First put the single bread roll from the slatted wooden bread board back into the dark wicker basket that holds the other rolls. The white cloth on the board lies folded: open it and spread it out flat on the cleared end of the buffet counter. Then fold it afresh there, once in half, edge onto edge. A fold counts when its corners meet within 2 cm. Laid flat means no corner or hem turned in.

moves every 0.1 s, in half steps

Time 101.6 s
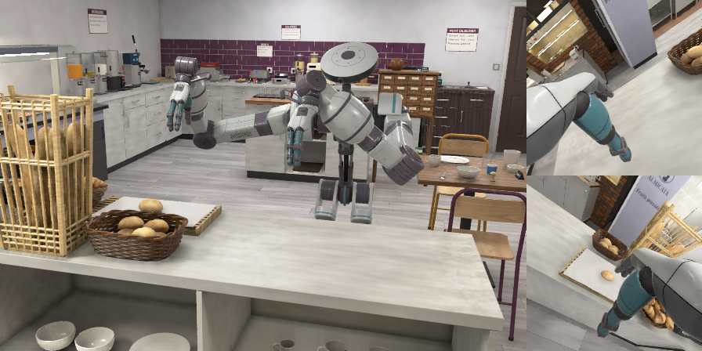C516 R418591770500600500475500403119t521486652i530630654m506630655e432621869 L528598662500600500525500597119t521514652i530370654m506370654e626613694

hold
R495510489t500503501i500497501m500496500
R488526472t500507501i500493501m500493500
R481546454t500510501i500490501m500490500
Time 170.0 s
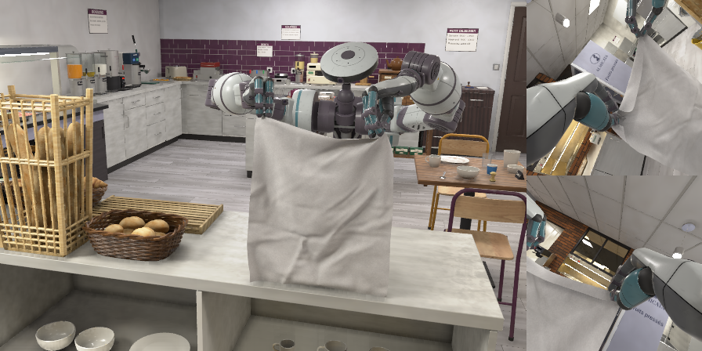C516 R500552589504555416503416445000t521555650i530567653m506568652e460560757 L571559568486583447584539538000t520448653i530432655m506435654e657566693

R513558529506504499500 L514556531504504495500t502491497i500509497m500503499
R513556543511504499500 L513554543507506496500t502493498i500508497m500502499
R511558553515506499500 L513558552509508495500t502490497i500510497m500503499
R516560562520506499500 L515562560511508495500t502488496i499511496
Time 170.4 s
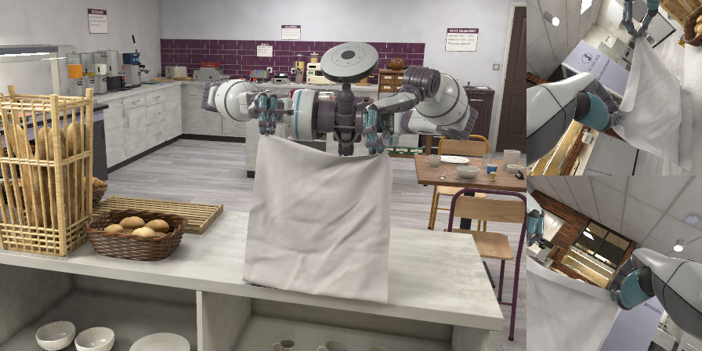C516 R503567599501562421499421438000t521555650i530567653m506568652e455563761 L575573578487586451587533536000t521448653i531432656m505435654e669573694

R519560569521506498500 L518562567512510494500t502486495i499512495m501504498e564528512
R521562572521506498500 L520562571513512495500t503484494i499513495m501505497e563526513
R521560572523506497500 L518560571513512495500t503482493i499515494m501506497e559524515
R518562571524508499500 L518562570514510493500t503482493
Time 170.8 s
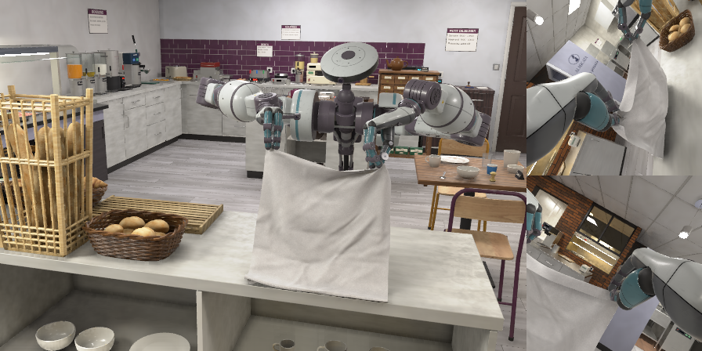C516 R507580615499573431495431428000t521555650i530567653m506568652e449560769 L579586593488590459591527532000t521448653i531432655m506435654e684579696

R518562571524508499500 L518562570514510493500
R520562571524506499500e488488524 L518560570515512495500
R520560571523506497500e489492522 L518562571515512495500
R520560571525508496500e493490517 L518562570514512493500
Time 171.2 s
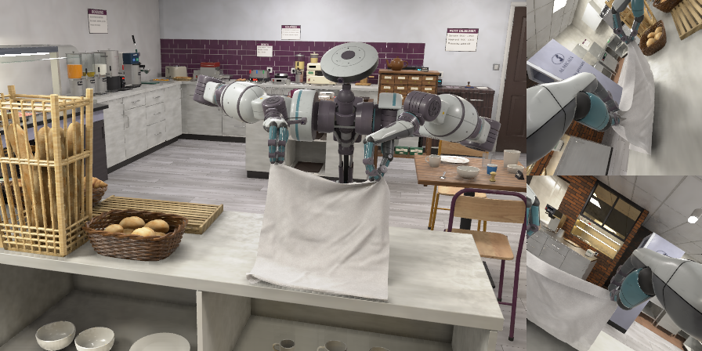C516 R511594631497582443490443418000t521555650i530567653m506568652e446558775 L583599609489594468594520527000t521448653i531432655m506435654e694585700

R518562571526508498500e493490517 L518562570514512493500
R518562571524506499500e494494514 L518562570514510493500
R519560569524506499500e495494512 L518560570514510493500
R519562569524508499500 L518562570514512493500
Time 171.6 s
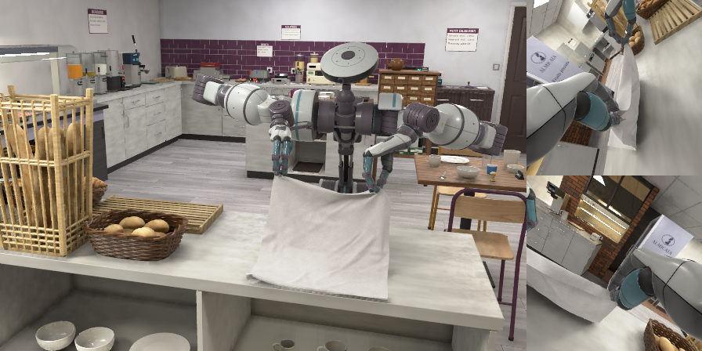C516 R515607646495591458485458411000t521555650i530567653m506568652e444558778 L587613624492597476597513521000t521448653i531432655m506435654e703590704

R518562571523508497500 L519562569514512493500
R518562571523508497500 L519562569514510493500e532518519
R518562570524508499500 L518562570512510494500e530514519
R519564569524506499500 L518560571513510495500e531516520
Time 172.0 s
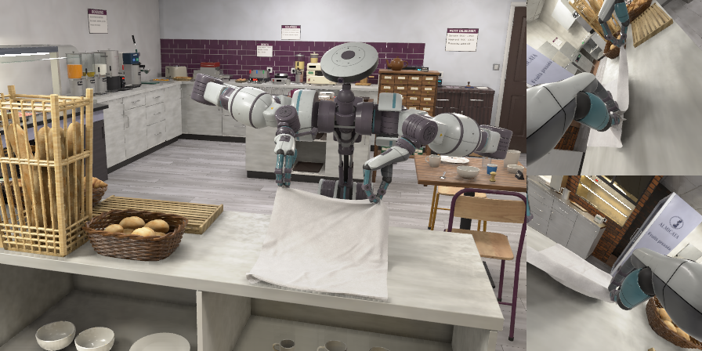C516 R519621662495596472479472406000t521555650i530567653m506568652e443557780 L591626639495599485599507514000t521448653i531432655m506435654e710594709

R520562571521504498500 L518562571513512495500e528520519
R518560567519504497500 L518556567511510495500e528518519
R517556563517504498500 L515552564509510495500e529518521
R515554560517502498500 L516546562510508497500e526516520
